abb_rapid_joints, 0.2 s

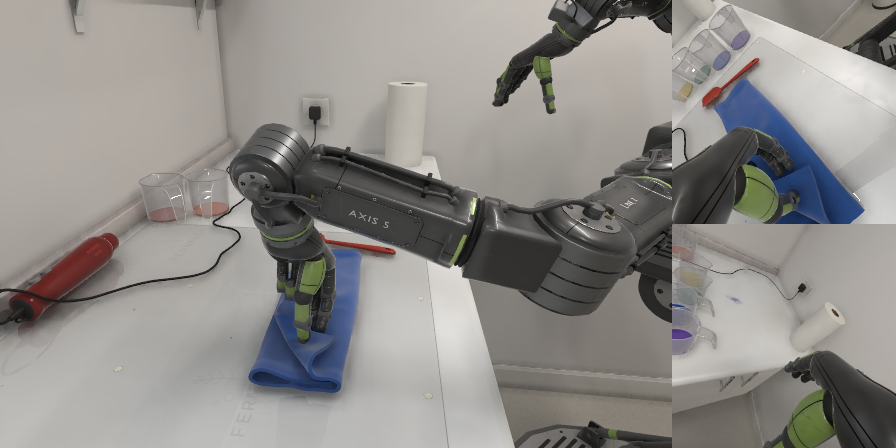R joints 144 9 -93 99 -73 87 -91, 355 62 1135, 0 0 -100, 100 0 0, 96, tips 15 -12 123, 21 106 124, 4 106 125, -13 107 122, -28 104 102. L joints 76 100 -60 62 106 -105 -87, 229 682 939, -18 22 -96, -55 78 29, 23, tips 16 -28 124, 24 -66 125, 6 -67 125, -10 -40 66, -21 -39 60. Torso joints 308. Camera -162 945 1281, 72 -56 -40, -61 -79 0
T_ROB_R: MoveAbsJ [144.1,9.0,-92.9,98.9,-73.3,87.2,-91.0], vmax, fine, tool0;
T_ROB_R: g_MoveTo 96.0;
T_ROB_R: Set_thumb [14.9,-12.0,123.1];
T_ROB_R: Set_index [21.1,105.6,124.2];
T_ROB_R: Set_middle [3.9,106.3,125.3];
T_ROB_R: Set_ring [-12.6,106.7,121.6];
T_ROB_R: Set_little [-28.2,104.3,102.2];
T_ROB_L: MoveAbsJ [75.8,99.6,-60.4,61.5,105.6,-105.5,-87.1], vmax, fine, tool0;
T_ROB_L: g_MoveTo 23.2;
T_ROB_L: Set_thumb [15.5,-28.3,124.5];
T_ROB_L: Set_index [24.1,-66.4,125.1];
T_ROB_L: Set_middle [6.1,-66.7,125.1];
T_ROB_L: Set_ring [-9.8,-40.0,65.7];
T_ROB_L: Set_little [-21.3,-39.2,59.5];
Set_torso [308.4];

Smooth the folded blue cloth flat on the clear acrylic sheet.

T_ROB_L: MoveAbsJ [75.7,99.4,-60.4,61.0,105.4,-105.6,-87.4], vmax, fine, tool0;
T_ROB_L: g_MoveTo 16.0;
T_ROB_L: Set_thumb [15.0,-32.3,124.5];
T_ROB_L: Set_index [24.1,-62.3,125.1];
T_ROB_L: Set_middle [6.1,-62.1,125.1];
T_ROB_L: Set_ring [-9.9,-39.9,65.7];
T_ROB_L: Set_little [-20.7,-39.3,59.5];
